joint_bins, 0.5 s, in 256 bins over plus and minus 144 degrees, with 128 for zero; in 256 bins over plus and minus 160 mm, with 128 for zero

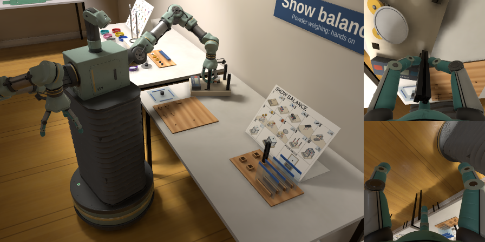R joints 125 67 -94 123 -112 134 100, 339 -328 273, 0 0 -100, 0 100 0, 142, tips 0 -82 147, 71 41 147, -71 41 147. L joints 29 121 -64 101 -83 67 -33, 191 653 102, 0 0 -100, 100 10 0, 17, tips 0 17 146, 15 -7 146, -14 -7 146. Torso joints 250. Base. Camera 1422 -636 1029, -62 54 -58, 64 76 2

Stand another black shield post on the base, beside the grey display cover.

128 128 128 128 128 128 128 255 128 128 128 128 128 128 128 128 128 127 129 128 130 127 127 132 4 128 128 128 128 128 128 128 128 128 128 128 128 128
